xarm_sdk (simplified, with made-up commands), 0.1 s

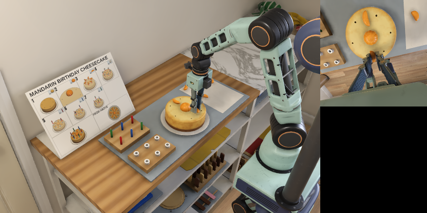R 421 -32 122, 0 1 -100, 0 -100 -1, 17. Base. Camera -165 855 1016, 51 -57 -65, -74 -67 1
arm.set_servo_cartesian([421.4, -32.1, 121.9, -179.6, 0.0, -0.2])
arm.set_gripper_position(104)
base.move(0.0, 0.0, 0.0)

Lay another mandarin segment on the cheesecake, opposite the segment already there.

arm.set_servo_cartesian([423.3, -37.2, 100.9, -180.0, -0.2, -0.4])
arm.set_gripper_position(69)
base.move(-0.2, 0.1, 0.0)
